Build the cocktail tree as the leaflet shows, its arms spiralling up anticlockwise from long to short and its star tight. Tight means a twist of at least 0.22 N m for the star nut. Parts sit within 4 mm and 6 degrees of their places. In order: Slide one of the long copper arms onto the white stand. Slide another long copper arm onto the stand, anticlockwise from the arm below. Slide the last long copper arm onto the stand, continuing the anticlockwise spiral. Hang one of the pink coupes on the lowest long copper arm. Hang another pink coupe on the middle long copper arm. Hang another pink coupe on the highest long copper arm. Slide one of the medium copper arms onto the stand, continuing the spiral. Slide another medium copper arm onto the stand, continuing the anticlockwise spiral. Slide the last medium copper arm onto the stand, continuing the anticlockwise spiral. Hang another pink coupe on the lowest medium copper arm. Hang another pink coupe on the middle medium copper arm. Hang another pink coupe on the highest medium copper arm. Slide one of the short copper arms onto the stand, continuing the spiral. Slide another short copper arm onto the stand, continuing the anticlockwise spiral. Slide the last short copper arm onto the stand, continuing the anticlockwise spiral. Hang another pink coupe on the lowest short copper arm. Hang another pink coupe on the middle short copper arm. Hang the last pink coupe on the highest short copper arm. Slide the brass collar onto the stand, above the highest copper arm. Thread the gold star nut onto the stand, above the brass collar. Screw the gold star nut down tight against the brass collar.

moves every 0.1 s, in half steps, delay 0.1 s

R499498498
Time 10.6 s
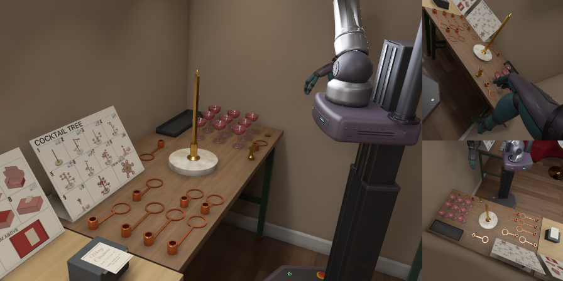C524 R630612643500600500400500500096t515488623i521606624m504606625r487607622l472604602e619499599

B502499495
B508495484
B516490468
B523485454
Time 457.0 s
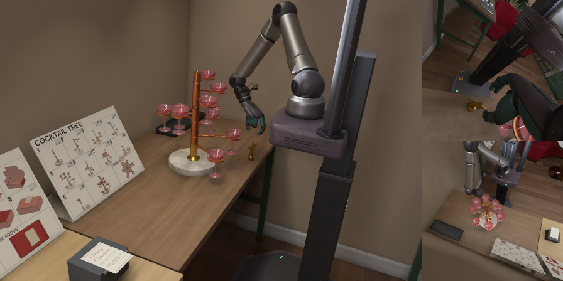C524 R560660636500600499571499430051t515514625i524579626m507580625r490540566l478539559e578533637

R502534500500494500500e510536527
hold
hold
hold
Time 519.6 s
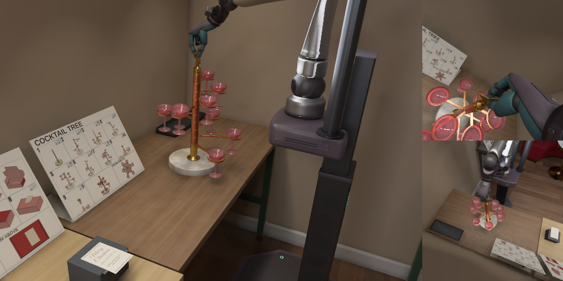C524 R493572615500600499413500550000t515539624i523552625m505553625r490542556l478542551e595499566

R503496503500550500500e495500503
R503496503500548500500e497500520
R505496503500548500500e500500548
R505496503500548500500e502500573
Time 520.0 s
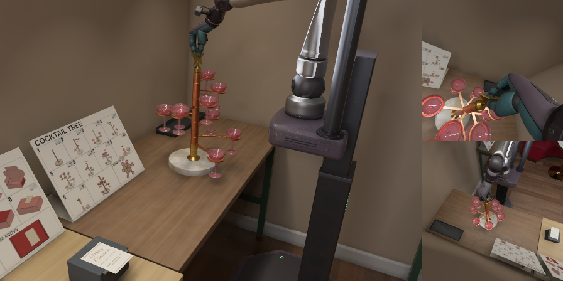C524 R493572615500600500431500572000t515539624i523552625m505553625r490542556l478542551e595499566

R505496503500550500500e498502586
R505496503500550500500
R505498503500550500500
R505498503500550500500
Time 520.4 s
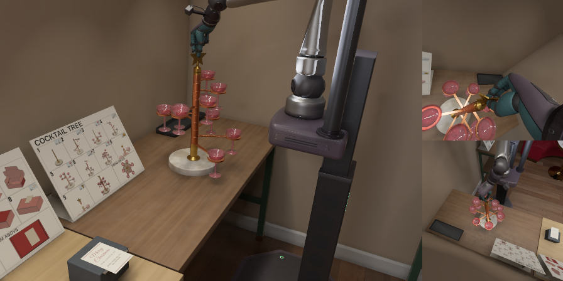C524 R493572615500600499454501589000t515539624i523552625m505553625r490542556l478542551e594499579

R506498501500550500500
R506498501500548500500
R506498501500548498500t503529486m500486492r500501499
R506496501500548498500
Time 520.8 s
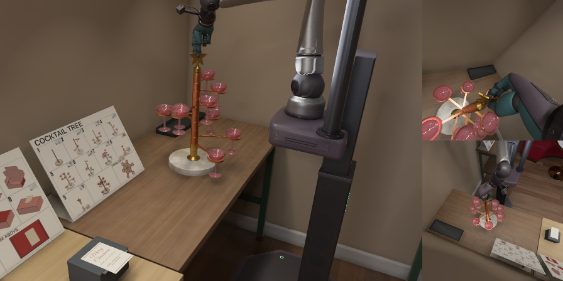C524 R493572615499600499482501598000t515539624i523552625m505553625r490542556l478542551e589501588

R506496501500548498500
R506498501500548500500e454518536
R506498501500548500500
R506496501500544500500
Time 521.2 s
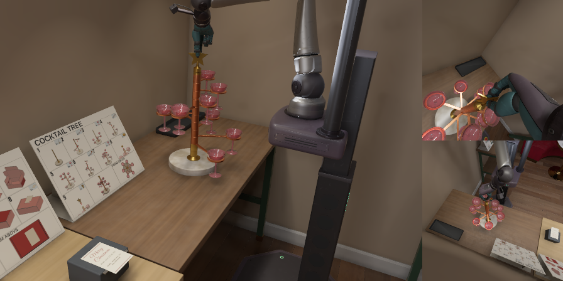C524 R493572615500600500514500599000t515539624i523551625m509552625r490543556l478542551e580504596

R506496501500538500500
R506496501498530500500
R504496501498522500500
hold
